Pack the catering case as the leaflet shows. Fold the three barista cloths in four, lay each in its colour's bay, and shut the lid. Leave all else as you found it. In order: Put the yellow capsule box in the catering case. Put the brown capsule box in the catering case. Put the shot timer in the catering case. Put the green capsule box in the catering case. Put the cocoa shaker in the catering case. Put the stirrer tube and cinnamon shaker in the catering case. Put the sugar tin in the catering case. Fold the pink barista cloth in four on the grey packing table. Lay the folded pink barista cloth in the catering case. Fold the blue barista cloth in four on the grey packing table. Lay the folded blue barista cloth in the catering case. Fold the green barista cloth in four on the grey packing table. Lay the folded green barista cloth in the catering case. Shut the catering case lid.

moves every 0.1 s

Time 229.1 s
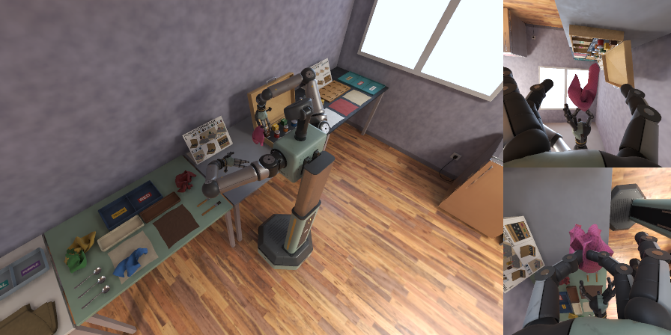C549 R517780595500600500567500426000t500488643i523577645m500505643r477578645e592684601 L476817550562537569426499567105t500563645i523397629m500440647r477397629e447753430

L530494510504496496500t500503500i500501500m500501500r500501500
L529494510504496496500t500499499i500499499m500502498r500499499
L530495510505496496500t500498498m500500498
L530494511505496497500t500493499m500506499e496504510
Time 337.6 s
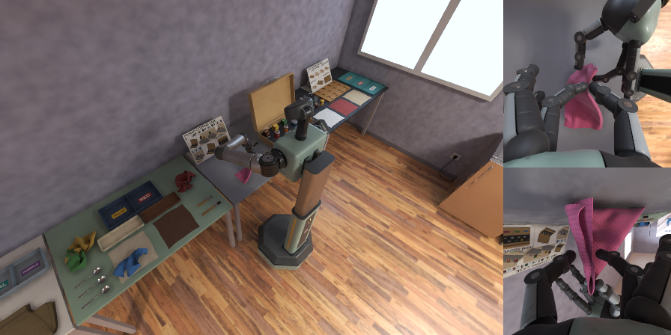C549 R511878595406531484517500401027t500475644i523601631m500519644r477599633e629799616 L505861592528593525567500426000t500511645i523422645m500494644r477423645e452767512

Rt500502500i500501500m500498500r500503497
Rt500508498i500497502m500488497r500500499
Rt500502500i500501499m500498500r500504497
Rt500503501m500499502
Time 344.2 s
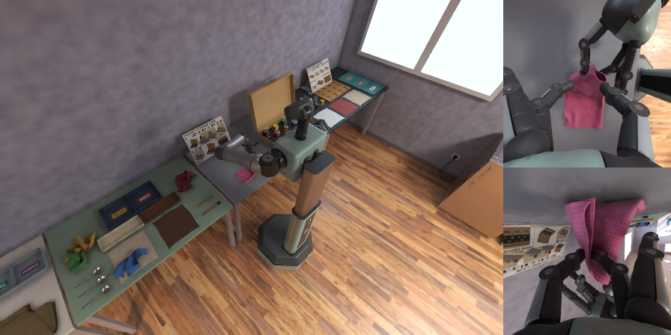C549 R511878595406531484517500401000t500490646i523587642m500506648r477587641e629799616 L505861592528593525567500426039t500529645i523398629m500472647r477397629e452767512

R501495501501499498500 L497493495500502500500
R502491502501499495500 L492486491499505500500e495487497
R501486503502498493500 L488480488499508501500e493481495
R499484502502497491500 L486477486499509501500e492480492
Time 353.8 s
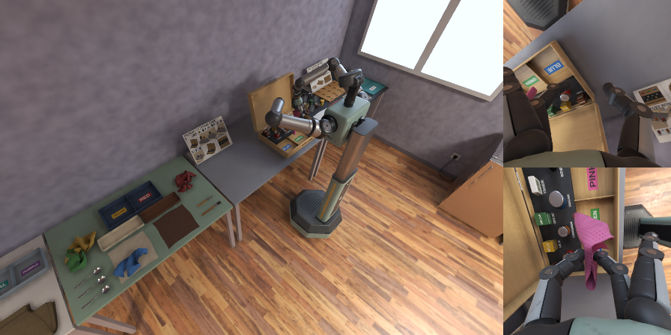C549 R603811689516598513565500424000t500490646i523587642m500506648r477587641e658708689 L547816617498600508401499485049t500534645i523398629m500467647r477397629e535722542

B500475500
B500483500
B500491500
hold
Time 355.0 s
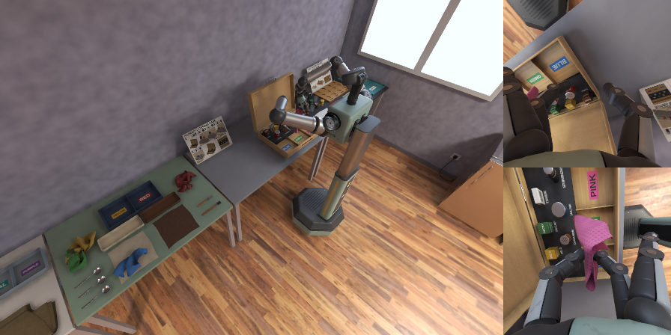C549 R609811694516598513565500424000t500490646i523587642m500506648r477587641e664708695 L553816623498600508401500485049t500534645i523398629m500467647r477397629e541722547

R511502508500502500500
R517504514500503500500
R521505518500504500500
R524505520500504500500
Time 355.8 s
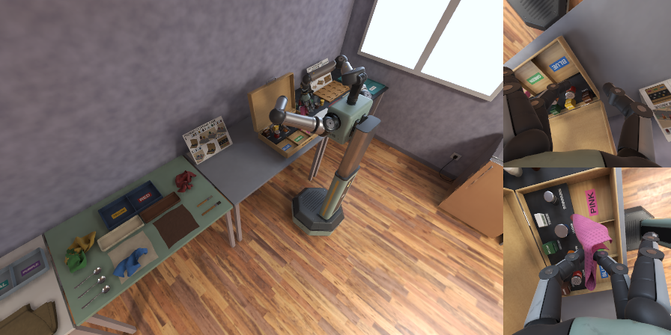C549 R624815709517598511556499417000t500490646i523587642m500506648r477587641e678711704 L552816623499600508401500485049t500534645i523398629m500467647r477397629e541722547

R524505520501505500500e518502508
R524505519501504500500e517501507
R525505518500504500500e518503508
R525505518500504500500e519505508
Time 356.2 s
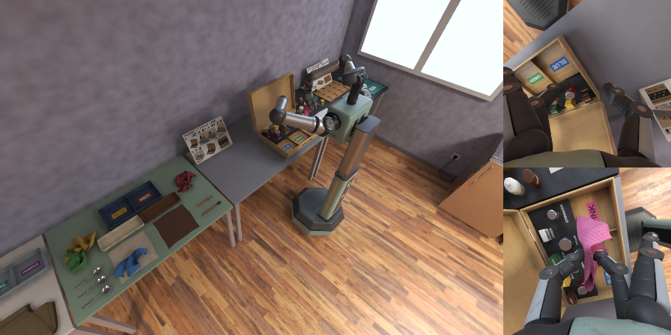C549 R634817717518598510550500414000t500490646i523587642m500506648r477587641e687712708 L553816623498600508401500485049t500534645i523398629m500467647r477397629e541722547

R525505519500504500500e518505507
R522503516500504500500e515504505
R517501513500504500500e511503504
R512501509e507502502
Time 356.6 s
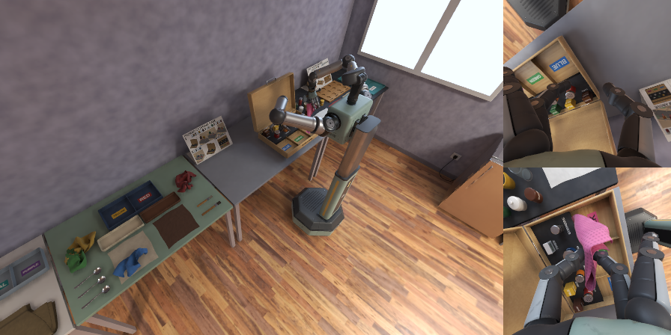C549 R643819725519598509545500411000t500490646i523587642m500506648r477587641e695713711 L553816623498600508401500485049t500534645i523398629m500467647r477397629e541722547

R508500506501501500500
hold
R502499500
hold
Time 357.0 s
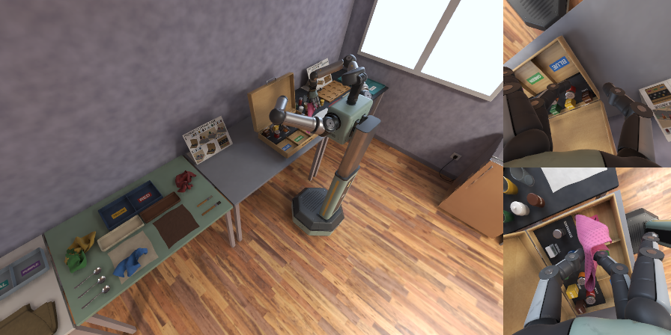C549 R645819727519598510544500410000t500490646i523587642m500506648r477587641e696713711 L553816623498600508401500485049t500534645i523398629m500467647r477397629e541722547

hold
hold
hold
R500499499
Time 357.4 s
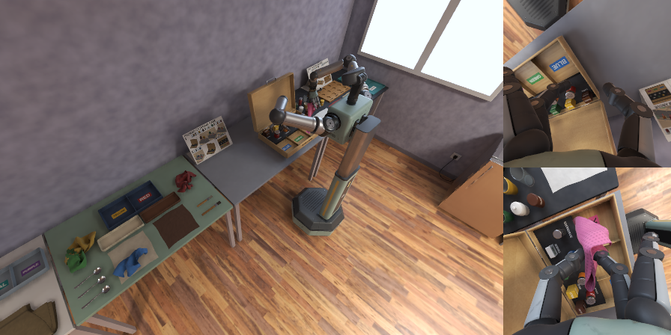C549 R645819727519598510544500410000t500490646i523587642m500506648r477587641e696713711 L553816623498600508401500485049t500534645i523398629m500467647r477397629e541722547

hold
R500499498
hold
R501499499
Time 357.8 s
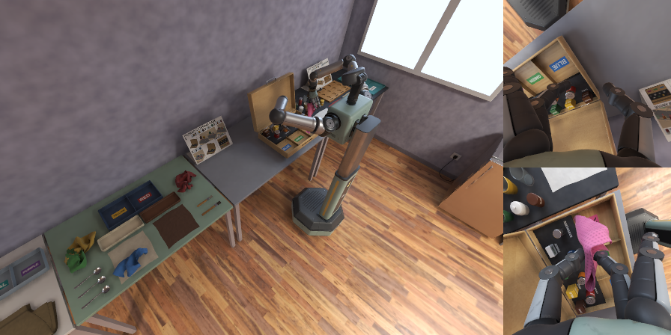C549 R644819726519598510544500410000t500490646i523587642m500506648r477587641e696713711 L553816623498600508401500485049t500534645i523398629m500467647r477397629e541722547

hold
hold
hold
hold
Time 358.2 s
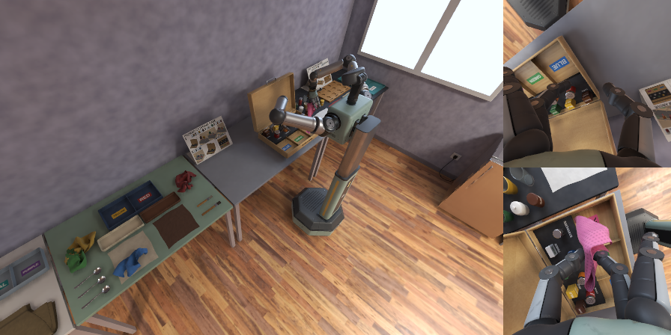C549 R645819726519598510544500410000t500490646i523587642m500506648r477587641e696713711 L553816623498600508401500485049t500534645i523398629m500467647r477397629e541722547

hold
hold
hold
R500501500499503501500
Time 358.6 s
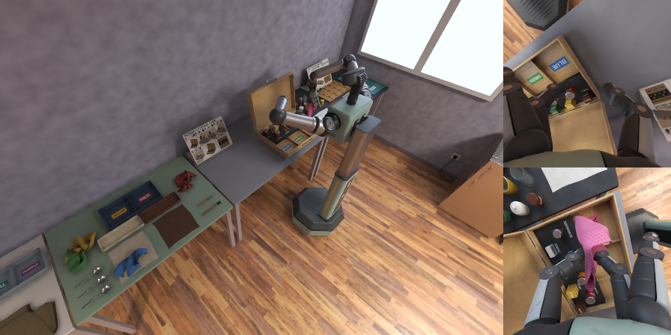C549 R644819726519598510544500410000t500490646i523587642m500506648r477587641e696713711 L553816623498600508401500485049t500534645i523398629m500467647r477397629e541722547

R498503501499505501500
R497506502500507501500
R495508502500509501500
R494509502500510502500
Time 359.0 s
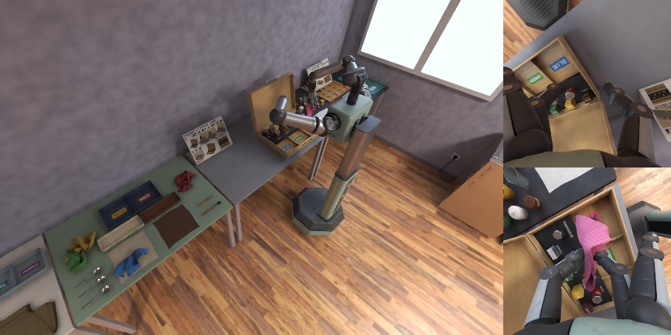C549 R643822727518598507534500406000t500490646i523587642m500506648r477587641e694716712 L553816623498600508401500485049t500534645i523398629m500467647r477397629e541722547

R495509502500510502500
R496509502500510501500
R496509502500510501500
R497509502500510502500
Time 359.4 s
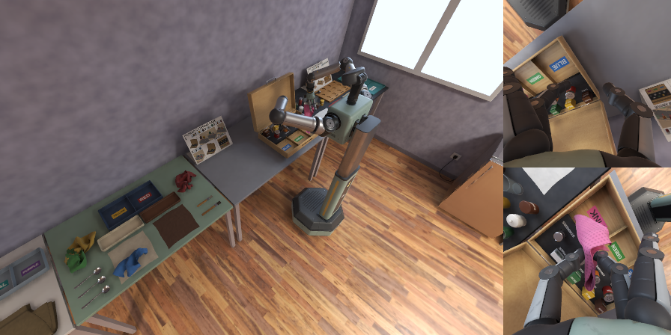C549 R640826729517598504520500402000t500490646i523587642m500506648r477587641e692720713 L553816623498600508401500485049t500534645i523398629m500467647r477397629e541722547

R499510500500509502500
R502510498
R504511497500500501500
R505511496500498501500
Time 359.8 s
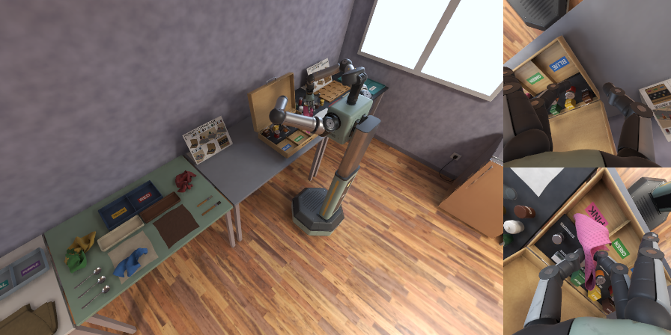C549 R640831728515599502512500401000t500490646i523587642m500506648r477587641e693723714 L553816623498600508401500485049t500534645i523398629m500467647r477397629e541722547

R506511495500497500500
R507512495500497500500
R507513494500497500500e504514505
R508512493500496500500
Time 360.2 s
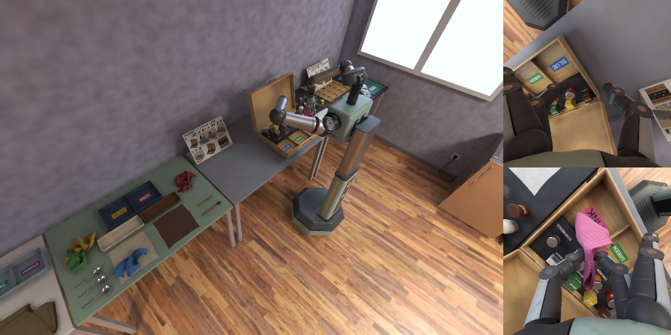C549 R642837726515599503517500401000t500490646i523587642m500506648r477587641e695727716 L553816623498600508401500485049t500534645i523398629m500467647r477397629e541722547

R510511492500495500500
R511510492500494500500
R511509492500493500500
R511510491500492500500
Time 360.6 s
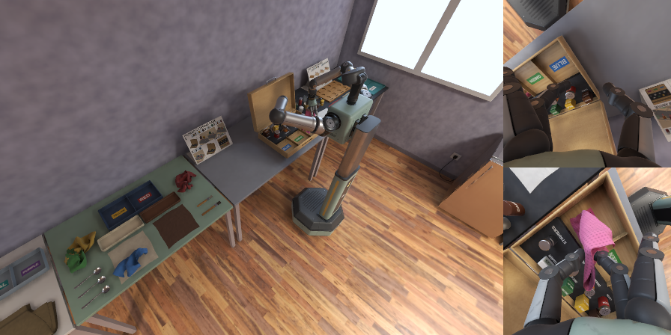C549 R646842723515599504526500403000t500490646i523587642m500506648r477587641e697730717 L553816623498600508401500485049t500534645i523398629m500467647r477397629e541722547

R510510492500492499500e504510502
R510510491500492499500e505514503
R509509490500492500500e505511503
R508508492500493500500
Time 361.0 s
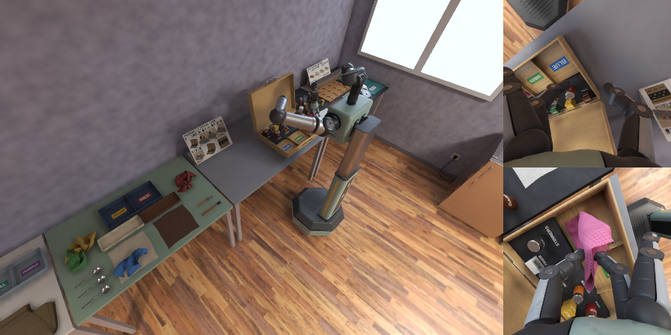C549 R650846720515599506537500407000t500490646i523587642m500506648r477587641e701734718 L553816623498600508401500485049t500534645i523398629m500467647r477397629e541722547

R507507493500494500500
R505505495500496500500
R504502497500497500500
R503501498
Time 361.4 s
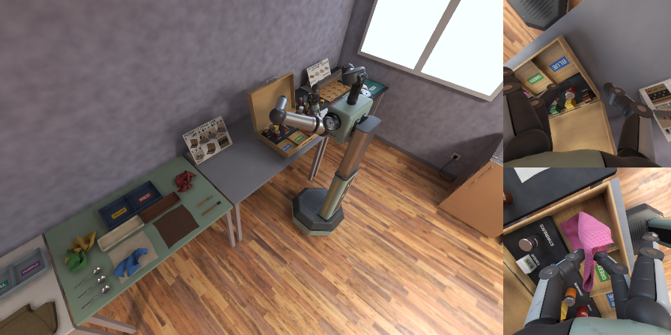C549 R653849718515599507544500410000t500490646i523587642m500506648r477587641e701735719 L553816623498600508401500485049t500534645i523398629m500467647r477397629e541722547

hold
hold
R501499500
hold
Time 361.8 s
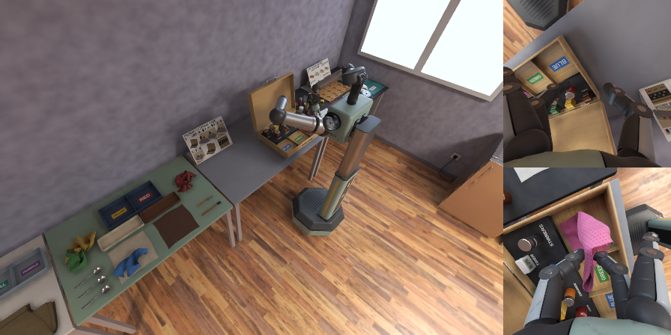C549 R653849718515599507544500410000t500490646i523587642m500506648r477587641e702735719 L553816623498600508401500485049t500534645i523398629m500467647r477397629e541722547

hold
hold
hold
hold
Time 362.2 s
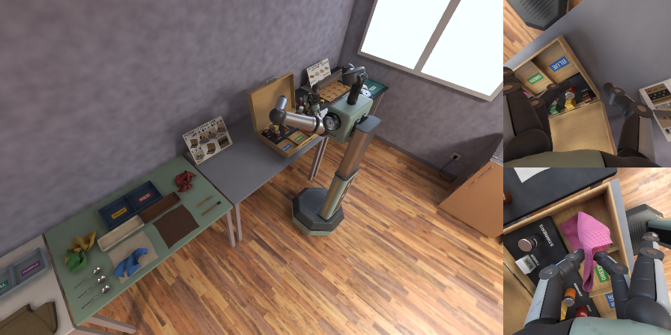C549 R653849718515599507544500410000t500490646i523587642m500506648r477587641e702735719 L553816623498600508401500485049t500534645i523398629m500467647r477397629e541722547

hold
hold
R503501497501499500500
R505504495500497500500
R507506493500496500500e505509502
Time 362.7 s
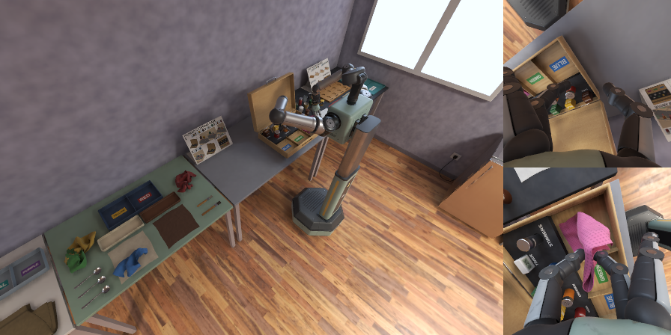C549 R654850717515599508546500411000t500490646i523587642m500506648r477587641e702736719 L553816623498600508401500485049t500534645i523398629m500467647r477397629e541722547

R508507491500495501500e508514502
R509509491500495501500e508512502
R510510491499494501500
R509510491499494500500
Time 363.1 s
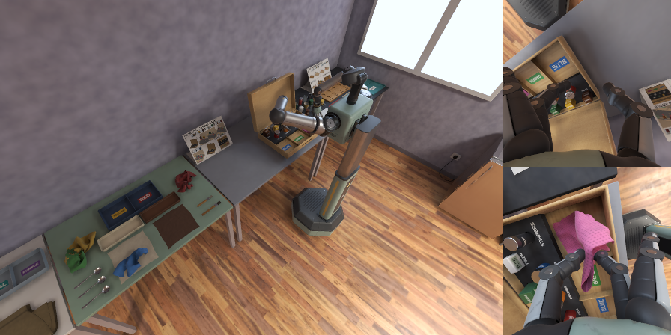C549 R657854714513599508553500415000t500490646i523587642m500506648r477587641e706740720 L553816623498600508401500485049t500534645i523398629m500467647r477397629e541721547

R508509492500495500500e505511501
R509510491500495501500e510515501
R511510491500494501500e511513501
R510509491500494501500
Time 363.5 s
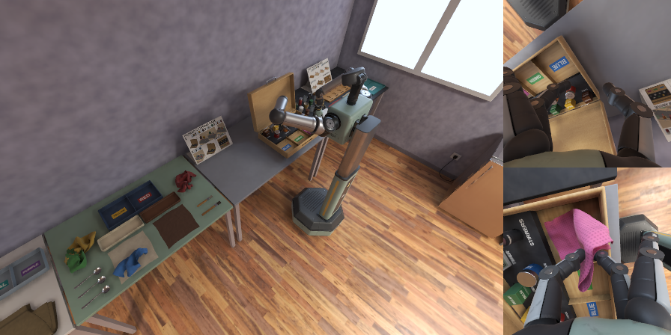C549 R661859710512599509560500420000t500490646i523587642m500506648r477587641e710745720 L553816623498600508401500485049t500534645i523398629m500467647r477397629e541722547

R509508491500495501500
R509508492499495500500
R507507493499496500500e506509500
R505505495500497501500e508511500
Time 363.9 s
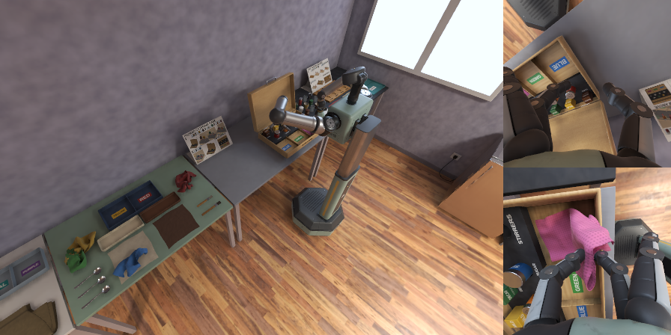C549 R664862707511599509565499424000t500490646i523587642m500506648r477587641e713748720 L553816623498600508401500485049t500534645i523398629m500467647r477397629e541721547

R503503497500498501500e506508500
R502500498500499500500e502505500
hold
hold
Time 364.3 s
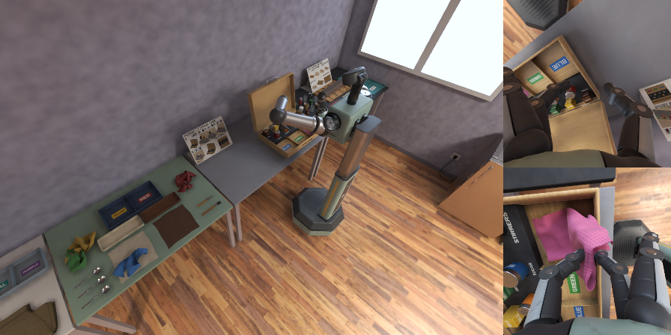C549 R665863706510599509567500426000t500490646i523587642m500506648r477587641e715750720 L553816623498600508401500485049t500534645i523398629m500467647r477397629e541722547

hold
hold
hold
R499502501499500500500
R497505503498500499500
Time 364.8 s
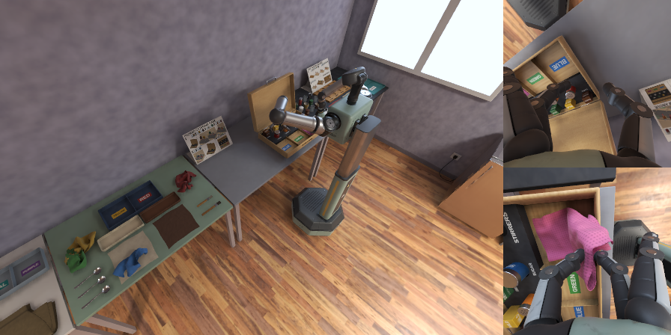C549 R665864707510599508567499426000t500490646i523587642m500506648r477587641e715751720 L553816623498600508401500485049t500534645i523398629m500467647r477397629e541722547

R496508505497500498500
R495510506496500497500
R494511506496500497500
R494510506496500497500
